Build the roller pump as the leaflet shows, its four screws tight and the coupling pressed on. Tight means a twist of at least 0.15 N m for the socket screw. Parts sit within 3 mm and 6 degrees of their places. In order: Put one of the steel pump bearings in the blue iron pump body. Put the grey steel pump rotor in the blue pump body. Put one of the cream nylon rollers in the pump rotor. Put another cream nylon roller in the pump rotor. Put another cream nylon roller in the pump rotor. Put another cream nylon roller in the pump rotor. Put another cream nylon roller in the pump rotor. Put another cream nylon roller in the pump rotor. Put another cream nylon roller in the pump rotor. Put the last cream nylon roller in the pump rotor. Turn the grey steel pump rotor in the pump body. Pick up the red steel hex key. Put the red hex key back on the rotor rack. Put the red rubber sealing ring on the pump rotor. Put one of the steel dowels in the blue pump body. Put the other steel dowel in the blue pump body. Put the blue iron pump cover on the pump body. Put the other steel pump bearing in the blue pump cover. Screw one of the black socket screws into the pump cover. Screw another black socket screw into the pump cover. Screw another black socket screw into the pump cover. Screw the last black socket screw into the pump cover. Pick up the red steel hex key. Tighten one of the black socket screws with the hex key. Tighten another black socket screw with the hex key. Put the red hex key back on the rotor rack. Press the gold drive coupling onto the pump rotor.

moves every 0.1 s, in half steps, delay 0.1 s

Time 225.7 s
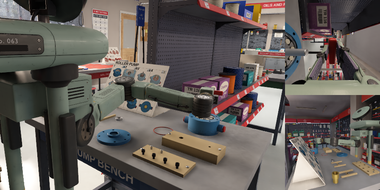C513 R579551504538500592500400500021e482548500

R500504500
R500504500
R499506502
R501506502
R501504502
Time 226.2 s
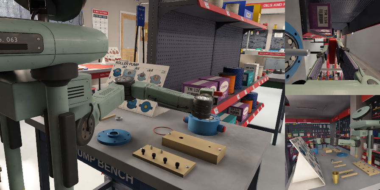C513 R579552504538500592500400500021e482548500

hold
hold
R500502500
R499504502
R499506502
hold
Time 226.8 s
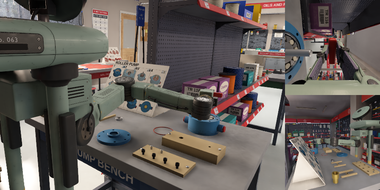C513 R579553504538501592500400500021e482549500

R500504500
R499506502502498499500
R499506504
R499504504
R496504505
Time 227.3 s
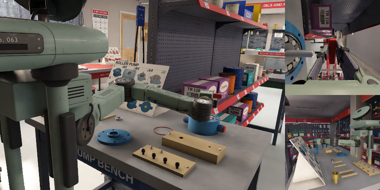C513 R578555504537500593500400500021e482549500

R496504505
R496502505
R494500505
R494500507500498500500
R494500505
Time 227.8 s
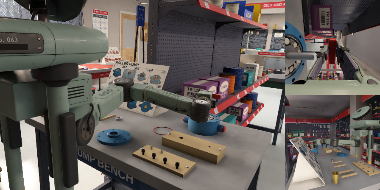C513 R577555505537500593500400500021e481550501

hold
hold
hold
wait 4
R499500498
hold
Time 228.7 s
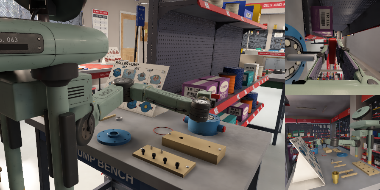C513 R577555506537500593500400500021e481550501

hold
hold
hold
R498500499
hold
R498502499
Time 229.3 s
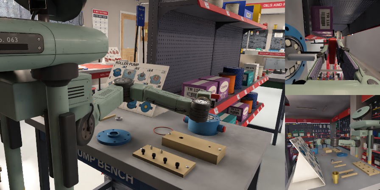C513 R576555505537500593500400500021e480550501

hold
R499500498
hold
hold
R502500501
R503500503
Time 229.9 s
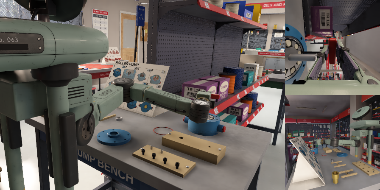C513 R576555505537499593500400499021e481550501

R504500501
R504500499
R507498496500502500500
R508498494
R506498493501502498500
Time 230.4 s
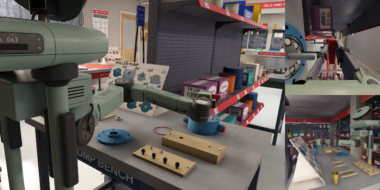C513 R578555505537500593500400500021e482550501

R506500493500504500500
R506500495500508500500
R503500497501512498500
R503500497501514498500
R503500497500514500500e475492507
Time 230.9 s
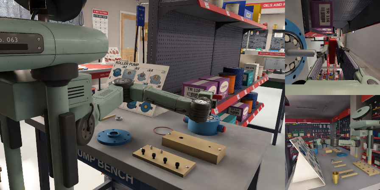C513 R579555504544500590500400500021e478550502

R502500499500514500500
R502500499501514498500
R502498499499512498500
R503498497500512500500
R502500499500514500500
